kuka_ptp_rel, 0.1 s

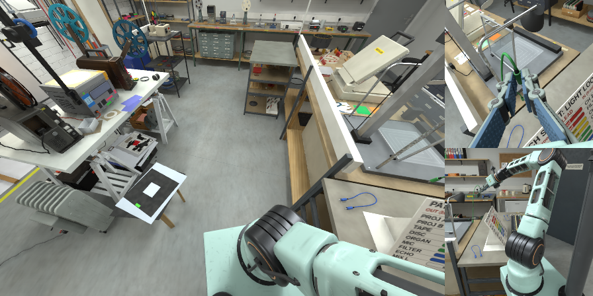R joints 153 37 73 91 9 28 -52, 50 -671 1332, 51 -70 -50, -81 -59 0, 11. Torso joints 455. Base. Camera -3 123 1587, 64 -10 -76, -16 -99 0

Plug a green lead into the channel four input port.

PTP_REL {A1 3.41, A2 0.71, A3 1.45, A4 -0.14, A5 0.26, A6 2.14, A7 -1.73}
GRIP(0.0)
